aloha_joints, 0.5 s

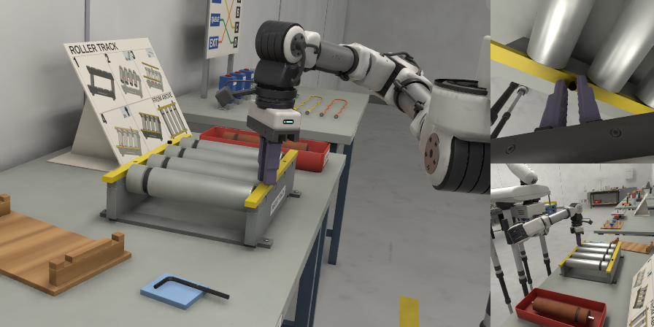R joints 75 99 -68 136 -68 99 -153, 546 -29 101, 0 -1 -100, 61 -79 1, 14. Torso joints 529. Base. Camera 353 880 377, 24 -93 -27, -96 -27 9
[1.307, 1.723, -1.186, 2.373, -1.188, 1.726, -2.678, 0.12, 0.529, 0.000, 0.000, 0.000]

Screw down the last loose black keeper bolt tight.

[1.318, 1.752, -1.197, 2.372, -1.178, 1.697, -2.498, 0.00, 0.529, 0.000, 0.000, 0.000]
